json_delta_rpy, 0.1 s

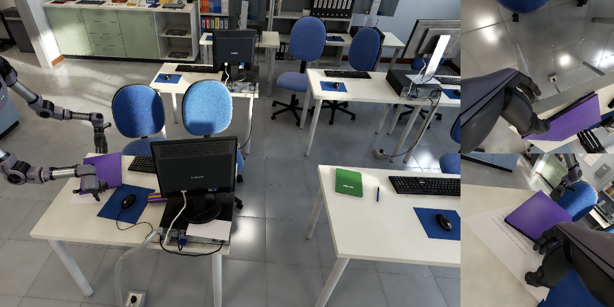R 436 -230 756, 0 0 -100, -6 100 0, 47, tips 15 16 124, 23 78 125, 5 78 125, -14 78 122, -35 79 110. L 415 211 742, 6 -100 0, 0 0 100, 52, tips 15 -14 125, 24 -80 125, 5 -80 125, -14 -80 122, -35 -81 110. Base. Camera 884 -1456 1979, 19 75 -64, 97 -23 2

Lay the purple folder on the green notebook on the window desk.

{"right": {"position": {"x": -0.8, "y": 13.0, "z": 0.1}}}
